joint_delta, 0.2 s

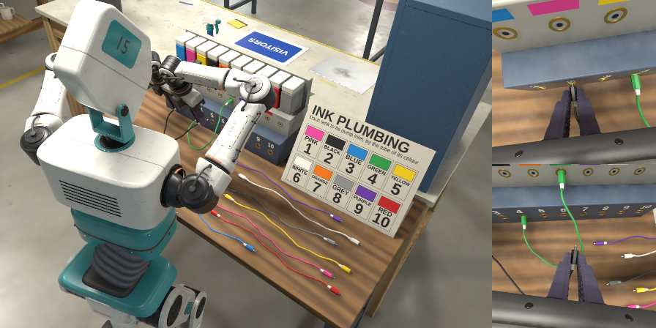R joints 122 15 -100 102 -80 91 -68, 453 -55 170, 33 -18 -93, -48 -88 0, 13. L joints 105 29 -108 80 -87 63 -146, 626 140 61, 35 -11 -93, -30 -96 1, 13. Torso joints 332. Base. Camera -601 -587 1071, 69 24 -69, 35 -94 3

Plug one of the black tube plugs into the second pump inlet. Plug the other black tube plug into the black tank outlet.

R499500499497500500497487 L495492502483499496493487
